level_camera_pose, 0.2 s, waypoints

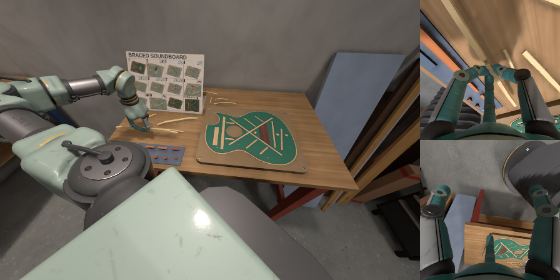R 430 310 -71, 0 100 0, -91 0 42, 142, tips 0 -82 147, 71 41 147, -71 41 147. L -312 480 476, 0 100 0, 10 0 99, 5, tips 0 14 147, 7 -5 145, -6 -6 145. Base. Head 45 50. Camera 531, 0 77 64, 100 0 0
R608578232500600500409500542142t500500500i500500500m500500500 L422620369500600500510500599005t500500500i500500500m500500500 B500500500 E500500

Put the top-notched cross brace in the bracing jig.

L430613369500600500514500599000t500490495i496509496m504508496
